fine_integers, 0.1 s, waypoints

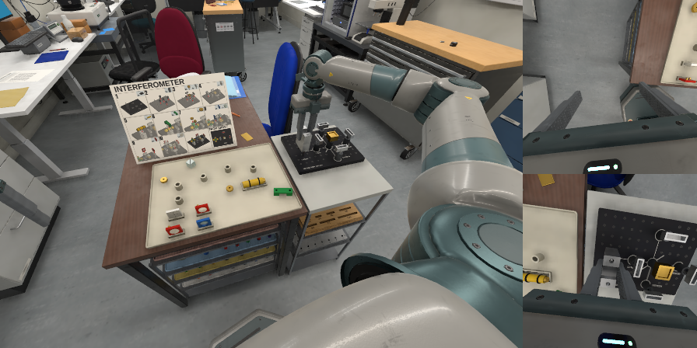R 599 -512 847, 0 1 -100, -26 -97 -1, 30. L 562 330 937, 0 0 -100, -1 -100 0, 128. Camera 124 -41 1338, 58 -34 -74, -50 -86 0
59859,-51245,84716,-31095,4091,-24,2991,56155,32983,93714,-31408,92,1,12800

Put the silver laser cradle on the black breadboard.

59862,-51250,83546,-31173,4110,-33,0,56159,33061,93688,-31389,94,-73,12800
